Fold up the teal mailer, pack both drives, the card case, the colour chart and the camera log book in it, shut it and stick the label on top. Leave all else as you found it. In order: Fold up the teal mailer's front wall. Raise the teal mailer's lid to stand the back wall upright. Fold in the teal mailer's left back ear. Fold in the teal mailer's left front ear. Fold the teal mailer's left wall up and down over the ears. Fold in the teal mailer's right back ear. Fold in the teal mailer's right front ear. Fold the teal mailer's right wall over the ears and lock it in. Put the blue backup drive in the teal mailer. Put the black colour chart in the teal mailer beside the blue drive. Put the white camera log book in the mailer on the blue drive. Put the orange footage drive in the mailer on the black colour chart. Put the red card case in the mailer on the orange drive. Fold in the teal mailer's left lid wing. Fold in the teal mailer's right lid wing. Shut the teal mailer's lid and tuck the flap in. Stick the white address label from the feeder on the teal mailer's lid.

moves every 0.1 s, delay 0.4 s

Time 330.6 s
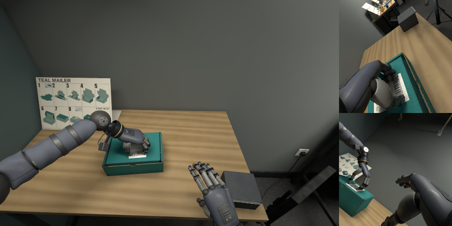C540 R519621304466553578479415548096t515488623i521605624m504606626r488607622l472604603e614611222 L462641349500600500402500482044t515483624i521424625m504424625r488423622l472421609e390591286

Li501499501
Lm499498502
Lt500499501
hold
Lt499499500
Lt499499500m500497501
L499506500i500499499
L499504500
L498500500i499500499
L498495500i499500500
L499492501m501498501
Lt500501500m501500500
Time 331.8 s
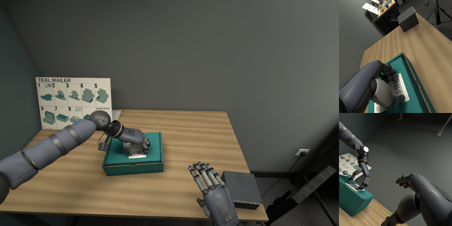C540 R519621304466553578479415548096t515488623i521605624m504606626r488607622l472604603e614611222 L463640349500600500402500482044t515483625i522423625m504424625r488423622l472421609e390591285

Li500501500m500502499
hold
hold
hold
hold
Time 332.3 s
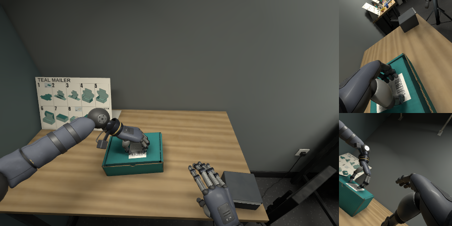C540 R519621304466553578479415548096t515488623i521605624m504606626r488607622l472604603e614611221 L462638348500600500402500482045t514482625i521423625m504422626r488423622l472421609e389590285

L498494499500499499500t501506500i500494500m500494500r500494500l500493500
L495488497501498498500t501515500i500485500m500485500r500485500l501488500
L490483495502496498500t500522500i500478500m500478500r500481500l500483497
L487482494502495497500t500524498i500479500m500476500r500480500l500483494
L485482493502494495500l500488494
L484482492502493495500i500493498r500491500l500492496
L481484491502492495500i500497499r500495500
